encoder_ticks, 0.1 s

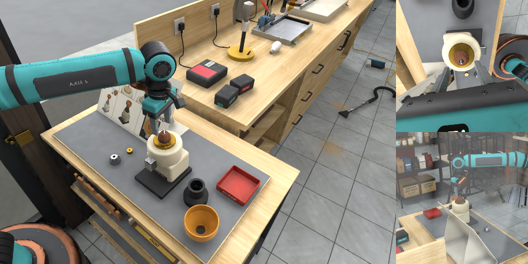R joints 40 6 83 0 91 -129, 562 -423 255, 0 1 -100, -100 3 0, 58. Camera 60 -781 807, 66 30 -69, 45 -89 4
2506,2115,2994,2051,3083,586,58

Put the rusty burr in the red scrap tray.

2511,2120,2988,2047,3083,581,58
